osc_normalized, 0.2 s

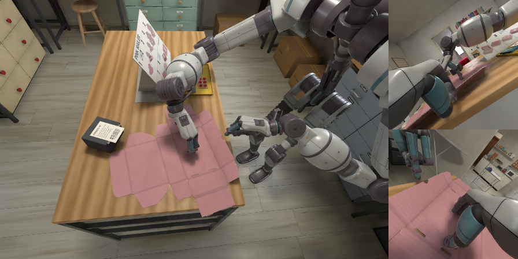R 677 -44 843, 0 0 -100, 0 100 0, 77, tips 21 10 153, 30 105 154, 6 108 154. L 500 18 874, 53 -26 -81, -72 37 -59, 0, tips 31 -54 102, 25 -63 155, 8 -54 93. Base. Camera 885 335 1574, -30 -48 -83, -89 45 6

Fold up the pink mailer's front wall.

[0.000, 0.000, 0.000, 0.000, 0.000, 0.000, -0.36, 0.000, 0.000, 0.000, 0.000, 0.000, 0.000, 0.000, 0.000, 0.000, 0.010, -0.056, -0.069, -0.032, -0.053, 0.000, 1.00, -0.006, 0.000, -0.006, 0.001, 0.006, -0.002, 0.000, 0.000, 0.000, 0.000, 0.000, 0.000]
